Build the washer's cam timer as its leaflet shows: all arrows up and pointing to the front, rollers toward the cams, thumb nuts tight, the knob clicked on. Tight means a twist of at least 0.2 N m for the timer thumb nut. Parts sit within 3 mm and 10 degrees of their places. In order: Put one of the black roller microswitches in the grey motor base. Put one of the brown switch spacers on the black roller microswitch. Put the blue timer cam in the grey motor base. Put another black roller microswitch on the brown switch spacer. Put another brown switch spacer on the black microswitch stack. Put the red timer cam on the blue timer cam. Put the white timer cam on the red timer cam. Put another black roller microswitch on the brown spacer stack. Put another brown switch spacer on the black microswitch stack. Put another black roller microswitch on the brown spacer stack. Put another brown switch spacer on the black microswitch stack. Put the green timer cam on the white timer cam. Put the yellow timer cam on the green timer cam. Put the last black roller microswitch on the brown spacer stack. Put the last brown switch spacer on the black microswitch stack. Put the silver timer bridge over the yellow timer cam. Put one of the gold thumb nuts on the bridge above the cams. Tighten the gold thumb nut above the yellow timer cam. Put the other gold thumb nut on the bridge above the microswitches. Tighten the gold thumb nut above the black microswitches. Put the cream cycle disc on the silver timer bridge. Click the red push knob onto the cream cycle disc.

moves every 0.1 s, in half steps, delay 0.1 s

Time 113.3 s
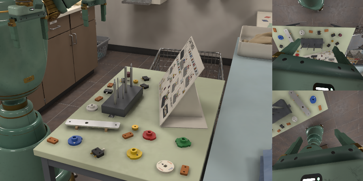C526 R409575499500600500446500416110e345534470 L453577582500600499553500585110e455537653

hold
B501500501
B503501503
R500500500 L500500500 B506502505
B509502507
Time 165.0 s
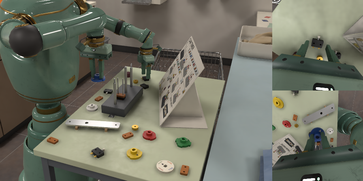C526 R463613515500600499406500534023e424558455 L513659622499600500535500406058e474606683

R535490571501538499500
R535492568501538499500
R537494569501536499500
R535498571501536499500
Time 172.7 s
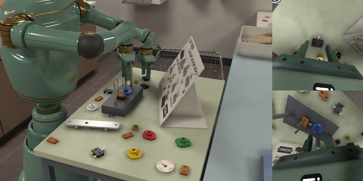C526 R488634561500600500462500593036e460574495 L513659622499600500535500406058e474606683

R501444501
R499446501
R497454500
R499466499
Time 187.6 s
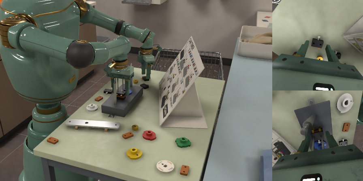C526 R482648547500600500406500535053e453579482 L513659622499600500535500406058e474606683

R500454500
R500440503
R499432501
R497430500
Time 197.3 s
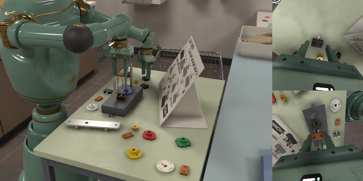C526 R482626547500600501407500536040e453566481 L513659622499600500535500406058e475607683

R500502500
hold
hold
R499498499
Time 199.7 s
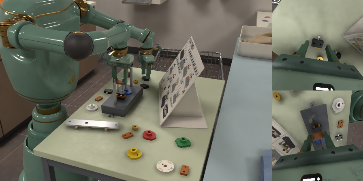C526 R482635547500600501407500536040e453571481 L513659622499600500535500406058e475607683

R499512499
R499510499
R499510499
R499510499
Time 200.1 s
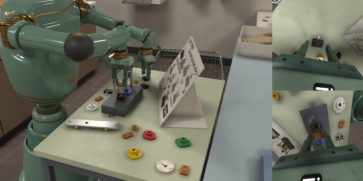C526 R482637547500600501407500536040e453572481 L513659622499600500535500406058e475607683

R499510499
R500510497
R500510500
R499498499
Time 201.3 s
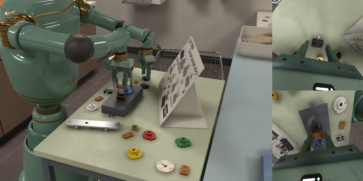C526 R482639547500600501407500536040e453574481 L513659622499600500535500406058e475607683

R500508500
R500510500
R500510500
R497508500
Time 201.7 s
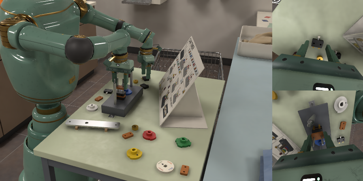C526 R482641547500600501407500536040e453574481 L513659622499600500535500406058e475607683

R497508500
R499508499
R499508499
R497508500
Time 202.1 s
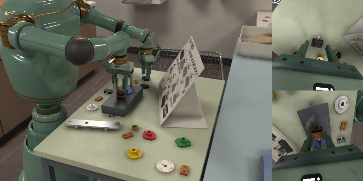C526 R482643547500600501407500536040e453576481 L513659622499600500535500406058e475607683

R497508500
R499506499
R500504500
hold
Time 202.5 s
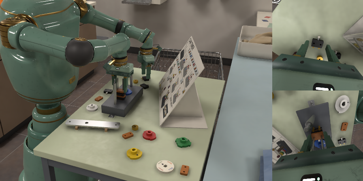C526 R482645547500600501407500536040e453577481 L513659622499600500535500406058e475607683

R499502499
hold
hold
R499498499500500500514
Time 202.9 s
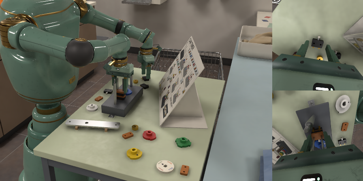C526 R482645547500600501407500536040e453577481 L513659622499600500535500406058e475607683

R497498500500500500513
hold
hold
hold
R500492500
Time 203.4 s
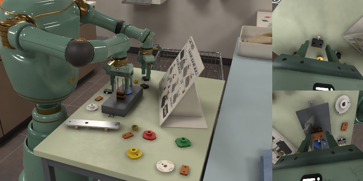C526 R482645547500600501407500536053e453577481 L513659622499600500535500406058e475607683

R500480500
R500464500
R500450500
R499440499
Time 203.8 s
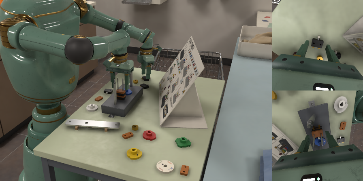C526 R482640547500600501407500536053e453574481 L513659622499600500535500406058e475607683

R499436499
R499436499
R500438500
R499450501
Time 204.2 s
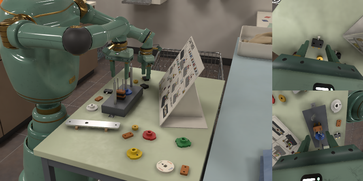C526 R482626546500600501407500536053e452566480 L513659622499600500535500406058e475607683

R499466501
R500482500
hold
hold
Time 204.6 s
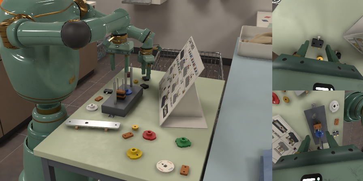C526 R482620547500600501407500536053e452561480 L513659622499600500535500406058e475607683

R502498496500502500493
R505496490
R509496478499510499500
R516496467499518499500
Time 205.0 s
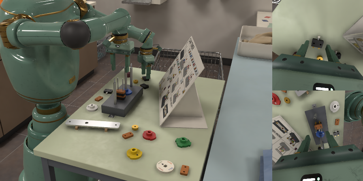C526 R483619545500600501407500537053e451561480 L513659622499600500535500406058e475607683

R523494454500528500500
R528494447500534500500
R534496439500536500500
R534498433499536501500
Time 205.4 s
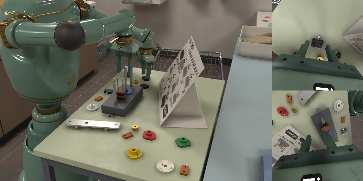C526 R488619535500600501418500557046e448561475 L513659622499600500535500406058e475607683

R537502428499538501500
R539506424499538499500
R539510421499538499500
R537512419499536499500
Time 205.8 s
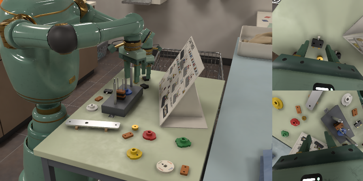C526 R497620519500600500437500578046e444562470 L513659622499600500535500406058e475607683

R536516424500536500500
R534520428500538500500
R534528431499538499500
R534536433499538499500
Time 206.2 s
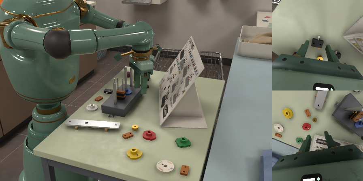C526 R505624502500600500461499592046e442565467 L513659622499600500535500406058e475607683

R532550443499536499500
R527562456499536499500
R520572465499536499500
R512576475499534499500
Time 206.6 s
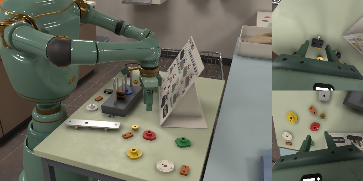C526 R511635490500600500488500599046e443571468 L513659622499600500535500406058e475607683

R508574488500526500500
R503566497500516500500
R501554501
R501540501499502499500
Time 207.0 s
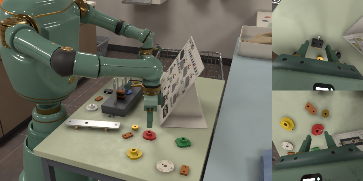C526 R512651488499600500505500600046e444581470 L513659622499600500535500406058e475607683

R499526501
R499516501
R499506501
hold
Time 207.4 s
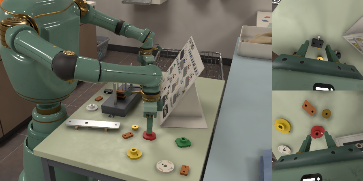C526 R512656488499600500506500600046e444584471 L513659622499600500535500406058e475607683

hold
hold
R499502499
R497508497
R499510496
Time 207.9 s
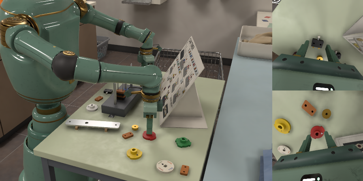C526 R512657488500600500506500600046e444584471 L513659622499600500535500406058e475607683

R500510497
R500508500
R499508501
R499510499
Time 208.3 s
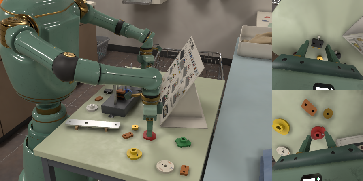C526 R513659487500600500506500600046e444586471 L513659622499600500535500406058e475607683

R499510499
R499506501
R499504501
hold
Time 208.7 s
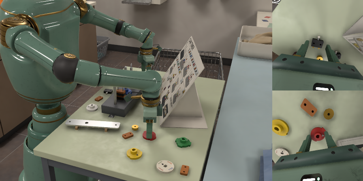C526 R512661487500600500506500600046e444587472 L513659622499600500535500406058e475607683

R499502501
hold
hold
R499498499
hold
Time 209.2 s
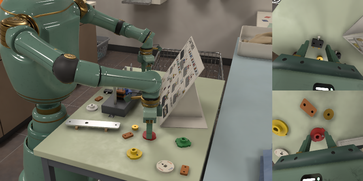C526 R512661487500600500505500600046e444587472 L513659622499600500535500406058e475607683

R500498500500500500466
hold
hold
hold
hold
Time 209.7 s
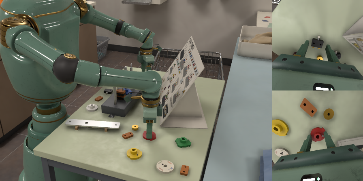C526 R512661487499600500506500600026e444587472 L513659622499600500535500406058e475607683

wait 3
R499496499
R499490499
R499482499500498500500
R500474500500496500500
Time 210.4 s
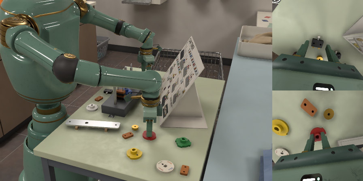C526 R512661487500600500505500600023e444587471 L513659622499600500535500406058e475607683

R499464501500490500500
R497456503500484500500
R497446503500476500500
R497438508500468500500
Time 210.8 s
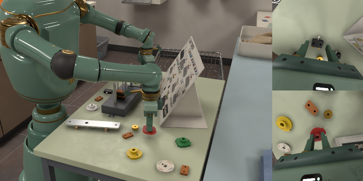C526 R512653487500600500498500600023e444582470 L513659622499600500535500406058e475607683

R494432517500464500500
R490428528500464500500
R487430539501464501500
R487434548501464501500
